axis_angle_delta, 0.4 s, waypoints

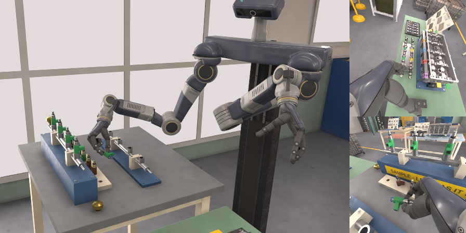R 502 -418 63, 13 62 -78, 98 -21 -1, 3, tips 15 35 124, 16 62 125, 6 44 63, -10 42 56, -22 41 51. L 475 267 273, 66 -31 -68, -6 -93 36, 96, tips 15 12 123, 21 -106 124, 4 -106 125, -13 -107 122, -28 -104 102. Base. Camera 1414 557 647, -78 -54 -31, -58 81 4

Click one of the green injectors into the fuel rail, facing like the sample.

right position: -3.4 -0.6 2.9; rotation: -0.94 0.29 -0.18 23.5; gripper: 0.0; thumb: 0.1 0.7 -0.2; index: 0.0 -0.6 -0.2; middle: 0.0 0.0 0.0; ring: 0.0 0.0 0.0; little: 0.0 0.0 0.0
left position: 0.0 0.0 0.0; rotation: -0.73 -0.68 0.03 0.1
base: 0.0 0.0 0.0
